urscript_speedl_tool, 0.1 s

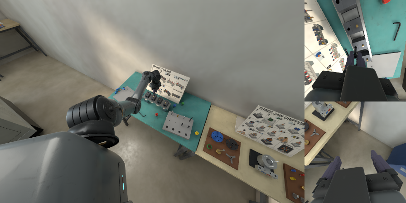R 431 695 -267, 62 79 4, 20 -11 -97, 94. L 25 769 648, -3 100 6, -88 1 -48, 12. Base. Head 76 56. Camera 1800, 0 83 56, 100 0 0

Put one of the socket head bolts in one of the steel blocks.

speedl(in_tool([0.000, 0.000, 0.000, 0.00, 0.00, 0.00]), a=5) # right
rq_move(0) # right
speedl(in_tool([0.000, 0.000, 0.000, 0.00, 0.00, 0.00]), a=5) # left
rq_move(255) # left
set_base([0.000, 0.000, 0.00])
set_head([0.00, 0.00])
